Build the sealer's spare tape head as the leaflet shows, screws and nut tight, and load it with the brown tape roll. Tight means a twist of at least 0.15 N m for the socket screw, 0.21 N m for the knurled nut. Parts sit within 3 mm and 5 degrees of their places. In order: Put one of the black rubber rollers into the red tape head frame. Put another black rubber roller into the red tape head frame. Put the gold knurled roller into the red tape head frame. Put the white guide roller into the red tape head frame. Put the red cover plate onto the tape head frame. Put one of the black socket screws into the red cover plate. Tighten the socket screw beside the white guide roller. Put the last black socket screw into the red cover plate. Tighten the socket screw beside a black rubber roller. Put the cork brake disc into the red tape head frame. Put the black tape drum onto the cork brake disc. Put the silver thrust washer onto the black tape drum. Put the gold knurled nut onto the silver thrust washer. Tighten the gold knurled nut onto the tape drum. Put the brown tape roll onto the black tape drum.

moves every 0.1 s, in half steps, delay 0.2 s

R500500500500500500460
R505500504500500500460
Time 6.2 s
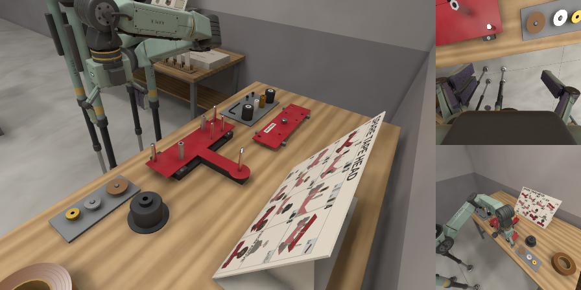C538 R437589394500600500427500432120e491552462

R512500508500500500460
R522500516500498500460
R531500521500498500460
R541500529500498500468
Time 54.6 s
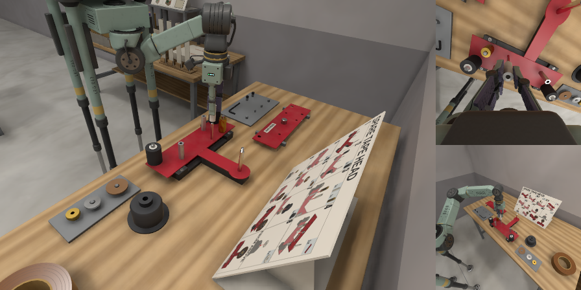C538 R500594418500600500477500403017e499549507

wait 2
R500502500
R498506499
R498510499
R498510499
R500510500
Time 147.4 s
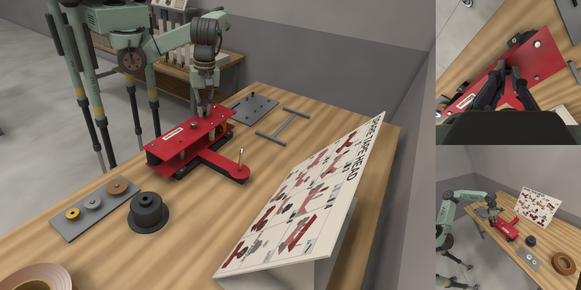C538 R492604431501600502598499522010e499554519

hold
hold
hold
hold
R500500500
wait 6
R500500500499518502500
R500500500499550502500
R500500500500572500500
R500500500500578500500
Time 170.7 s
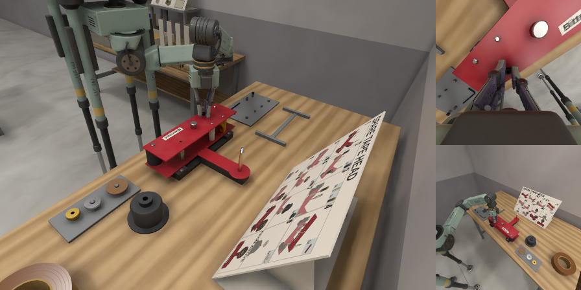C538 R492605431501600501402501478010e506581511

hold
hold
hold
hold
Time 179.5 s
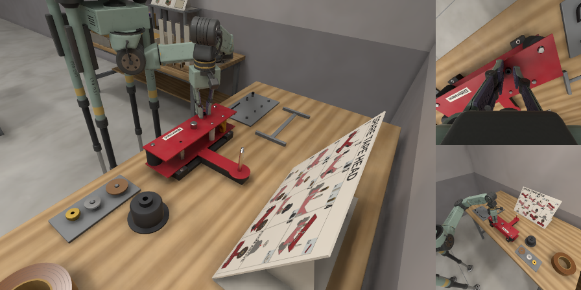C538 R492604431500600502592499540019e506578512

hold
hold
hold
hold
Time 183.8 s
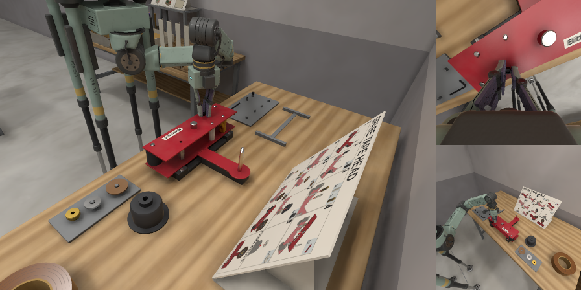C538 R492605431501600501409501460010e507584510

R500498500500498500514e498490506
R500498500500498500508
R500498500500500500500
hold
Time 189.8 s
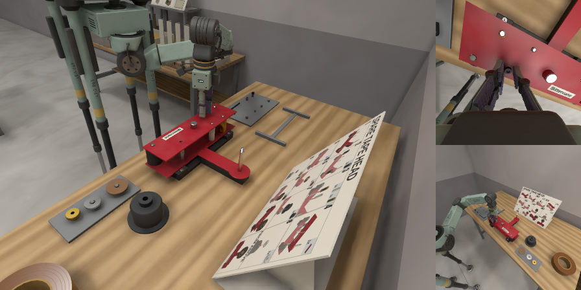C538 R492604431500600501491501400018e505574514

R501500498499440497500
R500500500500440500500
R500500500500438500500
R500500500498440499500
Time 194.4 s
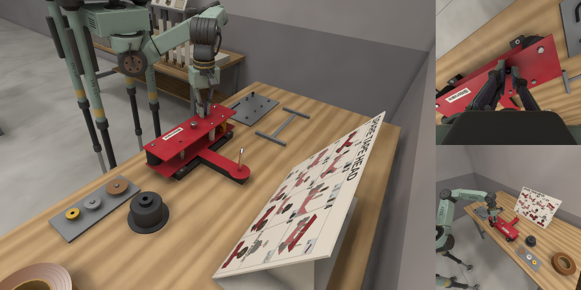C538 R492604431501600502593498538011e496551520

R500500500500530500500
R501500498499530502500
R501500498499530502500
R501500498500530500500
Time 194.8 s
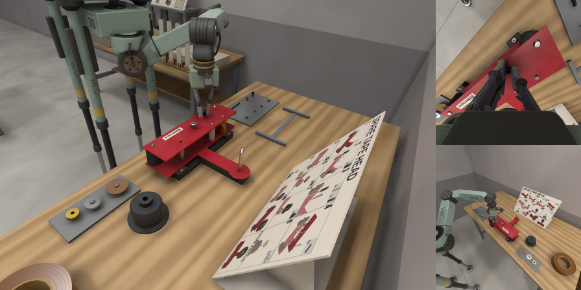C538 R492604431502600501598498519011e497553520

R500500500500530500500
R500500500499532502500
R500500500499530502500
R500500500499530502500
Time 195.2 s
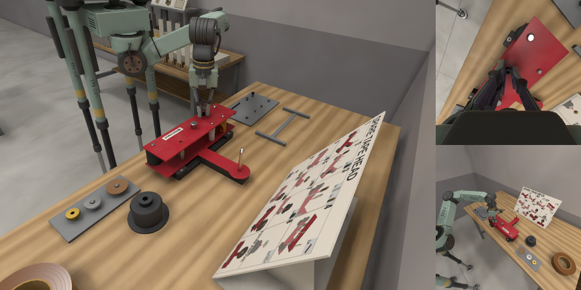C538 R492604431502600501600498496011e498555519

R500500500500530500500
R500500500500530500500
R500500500499530502500
R500500500499530502500
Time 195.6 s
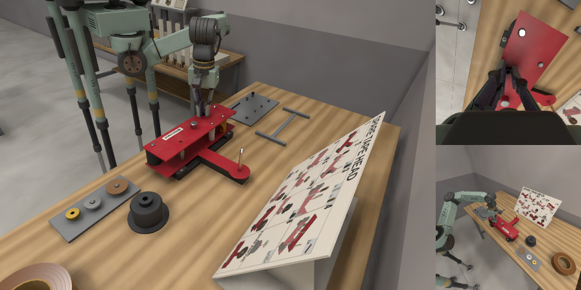C538 R492604431502600501596498470011e500559519

R500500500502530501500
R500500500502530501500
R500500500500530500500
R500500500500524500500
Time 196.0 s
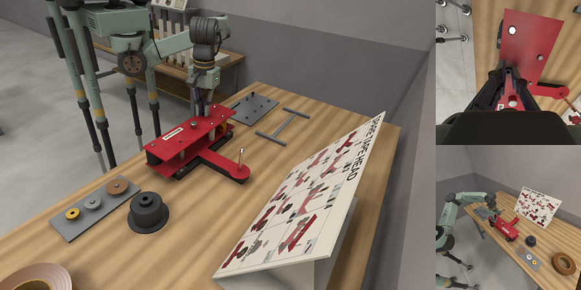C538 R492604431501600501586499449010e501562518

R500500500500512500500
hold
hold
R500500500500506500500
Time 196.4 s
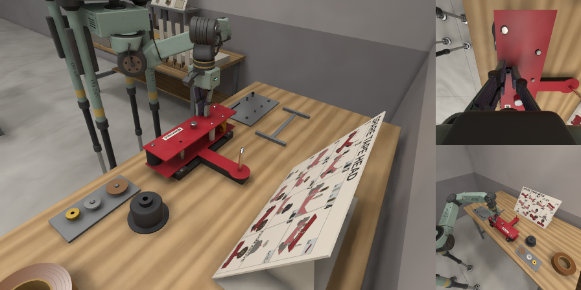C538 R492604431501600501580499440010e501563518

R500500500500534500500
R500500500500562500500
R500500500500578500500
R500500500502580501500
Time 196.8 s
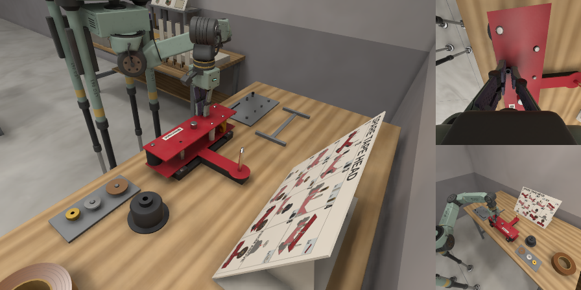C538 R492604431501600500563499422009e502566517

R500500500502578501500
R500500500502580501500
R499500502499578502500
R499500502499580502500
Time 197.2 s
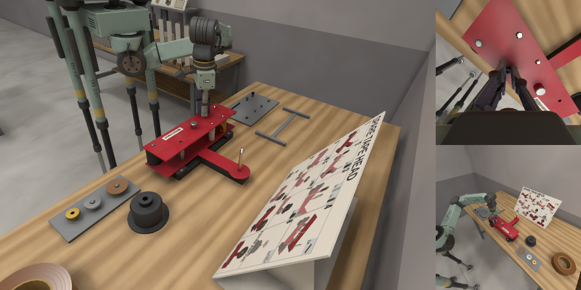C538 R492604431501600501508500400009e504572515

R500500500502580501500
R500500500502580501500
R500500500500578500500
R500500500500580500500
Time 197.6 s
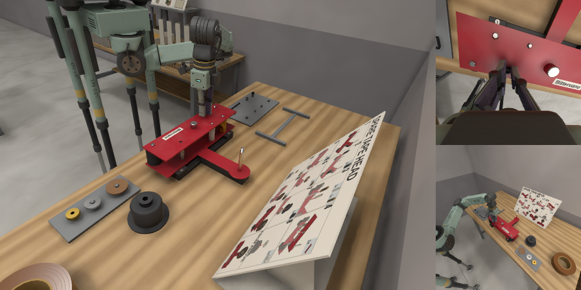C538 R492604431500600500450500414009e505577513

R500500500502580501500
R500500500502580501500
R500500500500574500500
R500500500500546500500
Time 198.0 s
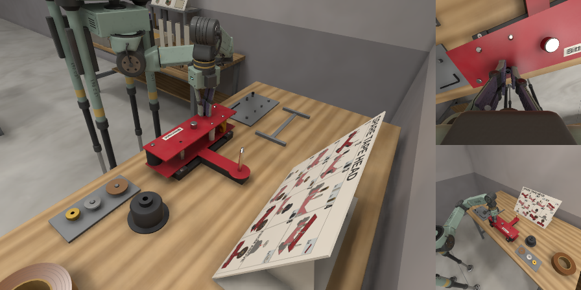C538 R492604431500600501410500457009e506582510

R500500500500516500500
hold
hold
R500500500500500500515
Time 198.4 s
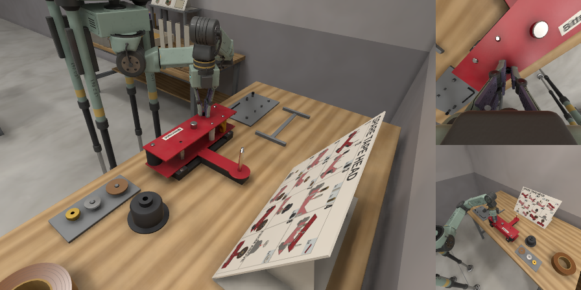C538 R492604431500600501403500477009e506584510

R500500500500500500509
hold
hold
hold
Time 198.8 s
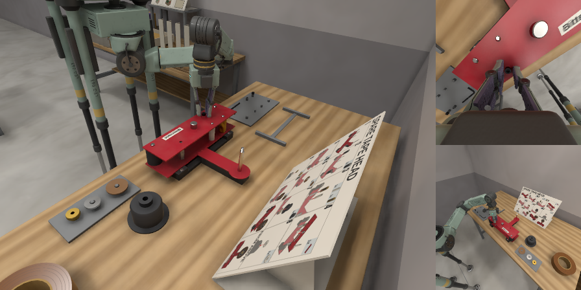C538 R492604431500600501403500477018e506584510

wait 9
R500500500500486500500
R500500500500462500500
R500500500500444500500
R502500501500440500500
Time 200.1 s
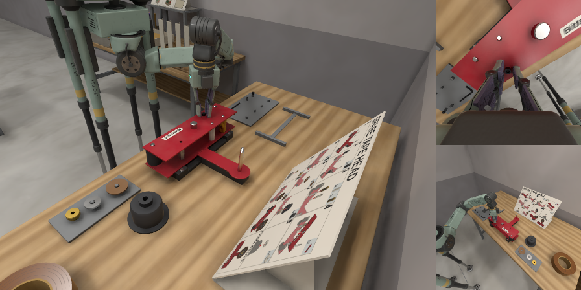C538 R492604431500600501407500464018e506583510

R502500501498440499500
R500500500498438499500
R499500502500438500500
R500500500500438500500
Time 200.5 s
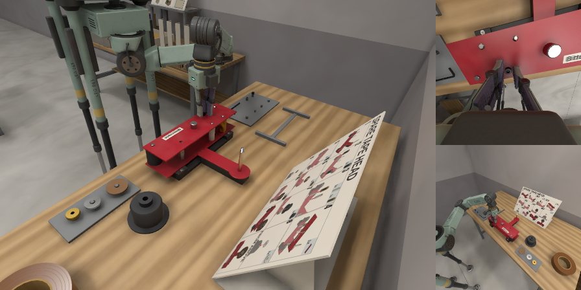C538 R492604431500600500432500426018e506579512

R502500501500438500500
R502500501500440500500
R500500500498438499500
R498500499499438497500
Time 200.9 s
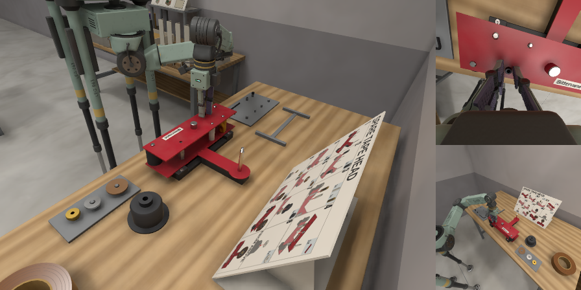C538 R492604431500600500472500404018e505575514

R500500500500438500500
R500498500500438500500
R500500500500440500500
R500500500500440500500
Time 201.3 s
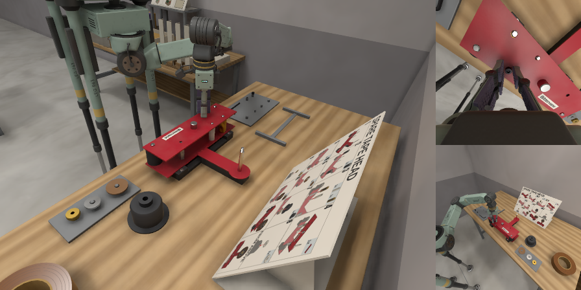C538 R492604431501600500519500402018e504571516

R502500501498438499500
R500500500498440499500
R500500500500440500500
R500500500500438500500
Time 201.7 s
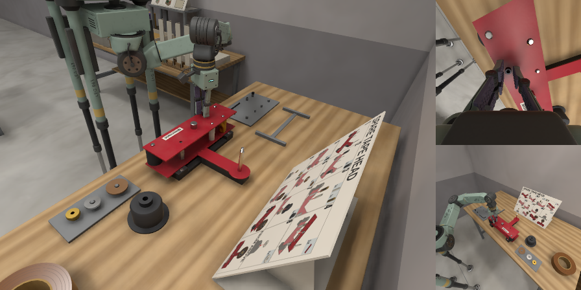C538 R492604431501600500556500417018e503567517

R500500500500438500500
R500500500498438499500
R500500500499440497500
R500500500500440500500
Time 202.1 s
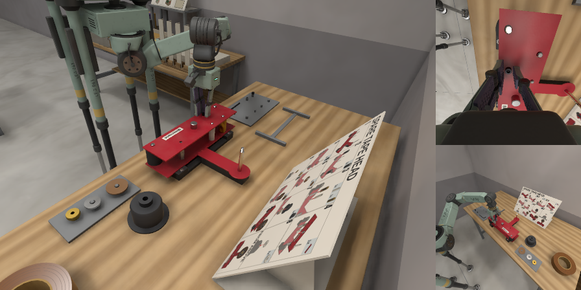C538 R492604431501600501590499457018e500561519

R500500500500440500500
R500500500500438500500
R500500500500438500500
R500500500498454499500
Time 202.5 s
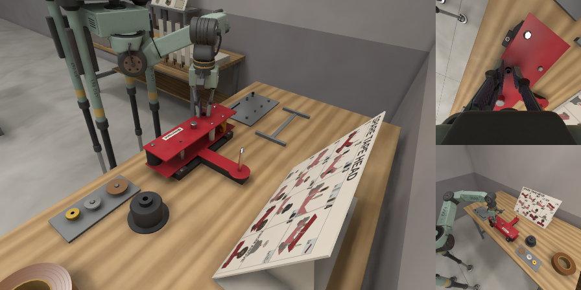C538 R492604431501600501600499496018e499557519

R500500500500478500500
R500500500500494500500
R500500500
hold
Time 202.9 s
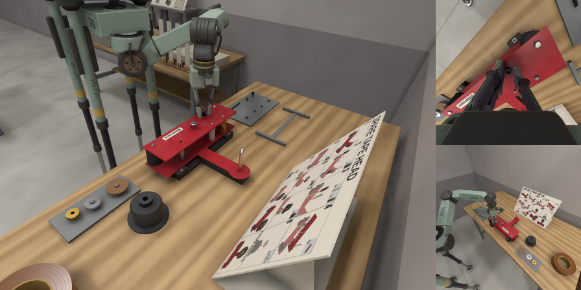C538 R492604431501600501597499523018e497553520

hold
hold
hold
R500500500500500500482
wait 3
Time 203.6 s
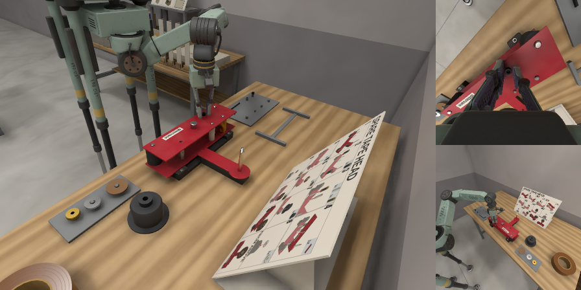C538 R492604431501600501597499523017e497553520

hold
hold
hold
hold
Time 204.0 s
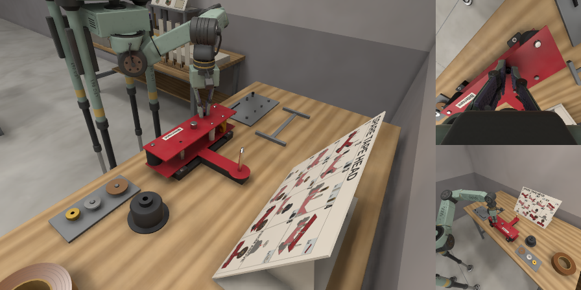C538 R492604431501600501597499523010e497553520

hold
hold
R500500500
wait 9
R498500499500518500500
R498500499500550500500
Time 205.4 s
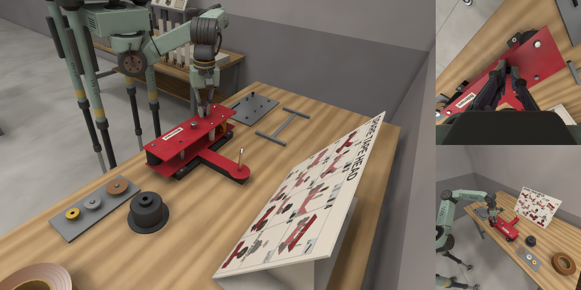C538 R492604431501600501597499523009e497553520

R498500499500572500500
R501500498502580501500
R501500498501580503500
R500500500499580502500
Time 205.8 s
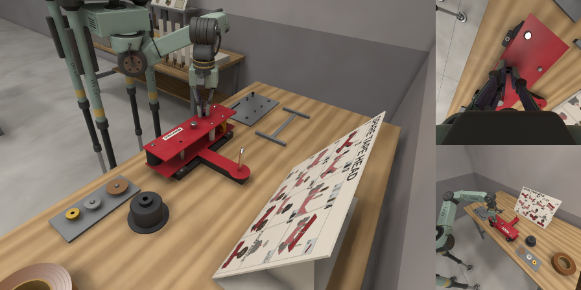C538 R492604431502600501597499477009e499558519

R500500500499580502500
R500500500502580501500
R500500500502580501500
R500500500500580500500
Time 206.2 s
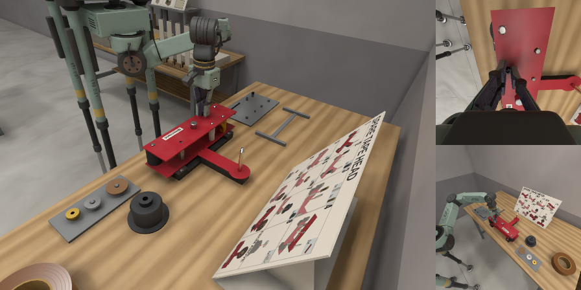C538 R492604431501600500573499431009e501564518

R500500500499580502500
R500500500502580501500
R500500500502570501500
R500502500500546500500
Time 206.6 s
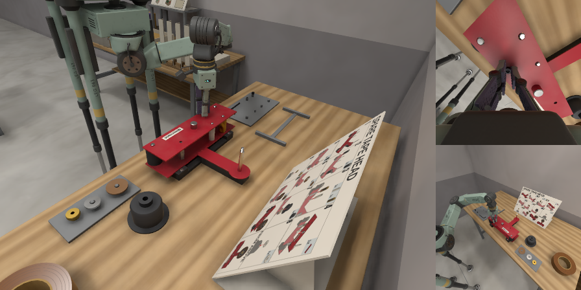C538 R492604431501600500514500401009e504571515

R500502500500532500500
R500502500500528500500
R500500500500528500500
R500500500500496500500
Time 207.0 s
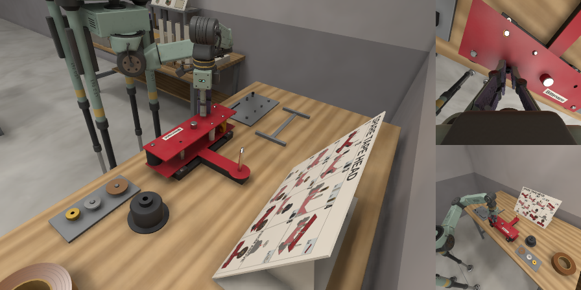C538 R492604431501600500486500401009e505574514

hold
hold
hold
hold
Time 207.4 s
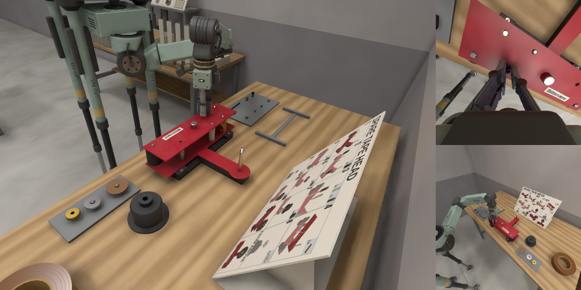C538 R492604431501600500487500401009e505574514

R500500500500500500514
R500500500500500500508
hold
hold
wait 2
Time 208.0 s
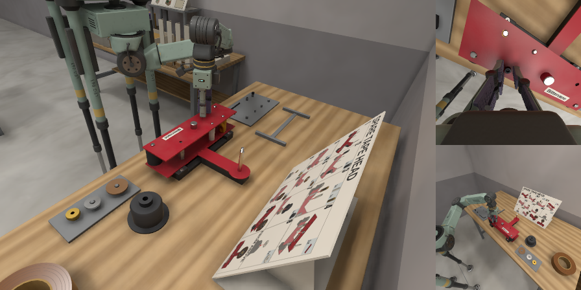C538 R492604431501600500487500401017e505574515

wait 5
R500500500500488500500
R500500500500464500500
R500500500500446500500
R501500503500440500500
R501500503498438499500
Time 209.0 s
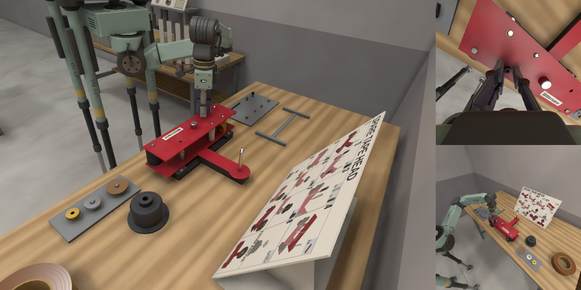C538 R492604431501600500505500400017e504572515

R500500500498438499500
R500500500500440500500
R500500500500440500500
R499500502500438500500
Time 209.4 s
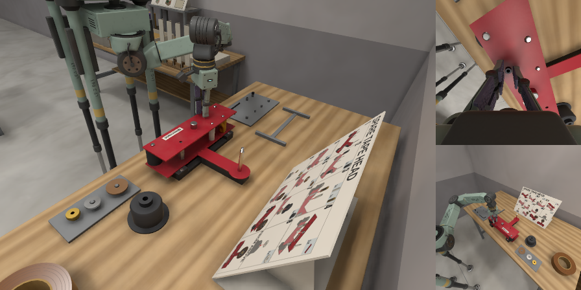C538 R492604431501600500550500413017e503568517

R499500502500452500500
R502498501500474500500
hold
hold
